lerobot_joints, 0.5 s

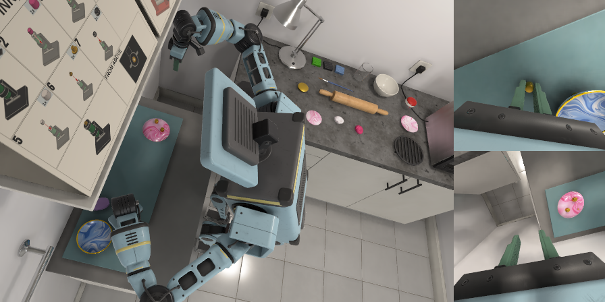R joints 146 55 -93 94 -73 108 -139, 499 -337 255, 0 0 -100, 0 100 0, 38. L joints 110 58 -83 114 -95 91 -155, 466 282 29, 0 0 -100, 50 86 0, 17. Torso joints 382. Camera 313 527 1250, -10 -48 -87, -94 -25 24
{"right_j1.pos": 145.8, "right_j2.pos": 54.7, "right_j3.pos": -92.9, "right_j4.pos": 93.8, "right_j5.pos": -72.9, "right_j6.pos": 107.8, "right_j7.pos": -138.7, "right_grip.pos": 35, "left_j1.pos": 109.7, "left_j2.pos": 57.9, "left_j3.pos": -83.4, "left_j4.pos": 113.8, "left_j5.pos": -94.7, "left_j6.pos": 91.1, "left_j7.pos": -154.5, "left_grip.pos": 15, "t1.pos": 382.4}

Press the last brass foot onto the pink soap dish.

{"right_j1.pos": 145.9, "right_j2.pos": 54.7, "right_j3.pos": -92.9, "right_j4.pos": 93.6, "right_j5.pos": -72.9, "right_j6.pos": 107.9, "right_j7.pos": -138.8, "right_grip.pos": 35, "left_j1.pos": 115.9, "left_j2.pos": 53.7, "left_j3.pos": -81.4, "left_j4.pos": 113.5, "left_j5.pos": -88.9, "left_j6.pos": 96.7, "left_j7.pos": -150.3, "left_grip.pos": 0, "t1.pos": 381.6}
